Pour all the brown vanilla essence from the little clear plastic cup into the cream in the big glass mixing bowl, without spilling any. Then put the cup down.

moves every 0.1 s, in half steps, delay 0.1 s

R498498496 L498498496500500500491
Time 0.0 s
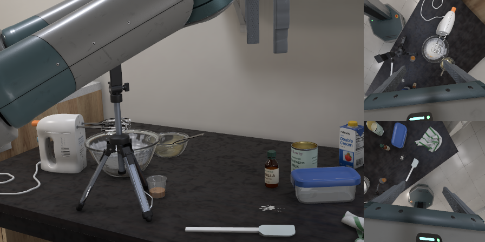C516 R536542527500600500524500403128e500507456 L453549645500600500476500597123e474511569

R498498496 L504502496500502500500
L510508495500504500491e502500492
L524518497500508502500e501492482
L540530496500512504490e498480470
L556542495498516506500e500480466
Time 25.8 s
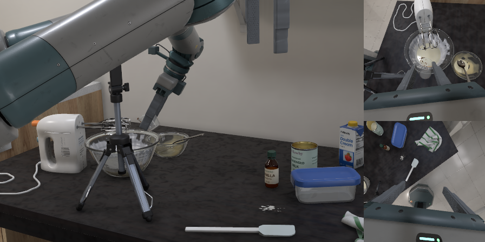C516 R536542527500600500524500403128e500507456 L466615656446583514525500597052e480528571

L494500498507504520500
L494500498505504516500
L496500498505504512500
L498500498502502508500
hold
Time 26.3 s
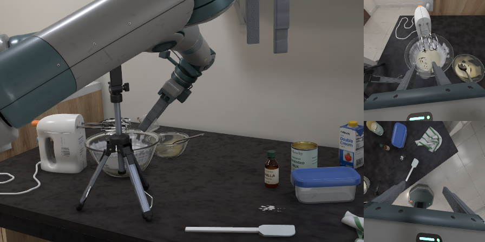C516 R536542527500600500524500403128e500507456 L465616656438576518528500596052e481534568

hold
hold
L498498494500500502500
L498496492500502502500
L499496488502502504500
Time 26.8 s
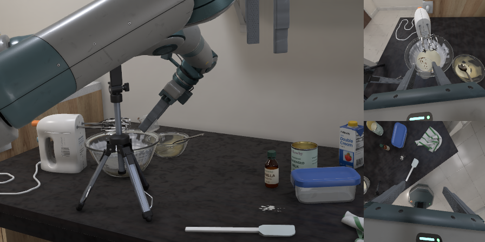C516 R536542527500600500524500403128e500507457 L465616656436575518528500596052e482535568

L499494486502504506500
L501492480503504510500
L503492476503506512500
L506492472505506512500
L508492467505506514500
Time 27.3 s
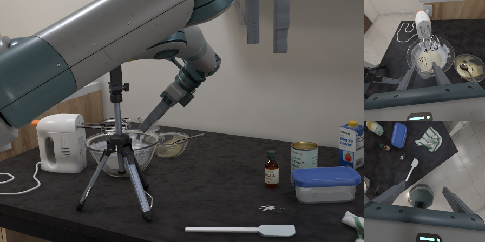C516 R536542527500600500524500403128e500507457 L466615653433571522531500595052e483538563

L510492461505506516500
L510494459505508516500e510528459
L512494455507508516500e509528453
L509494451507508516500e507524450
L511496449507508518500
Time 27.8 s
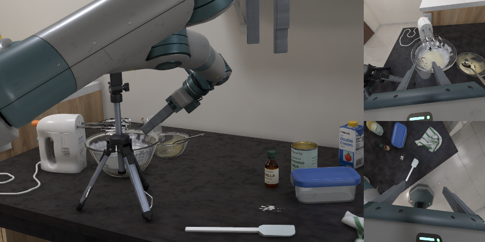C516 R536542527500600500524500403128e500507456 L469614645427562528536500593052e485542552

L513498447507508516500
L513500449507506516500
L513504447507506516500
L513510447507506514500
L513514447505506512500
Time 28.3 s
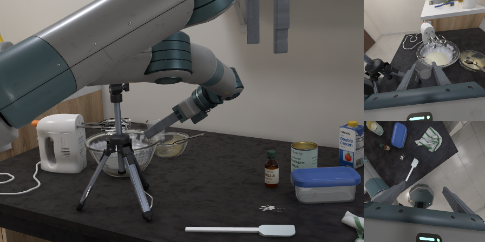C516 R536542527500600500524500403128e500507457 L472615634422552535541500591052e486549540

L511518451505504510500
L509522453505504510500e498532472
L508528458
L506532460
L502534466500500502500e497524488
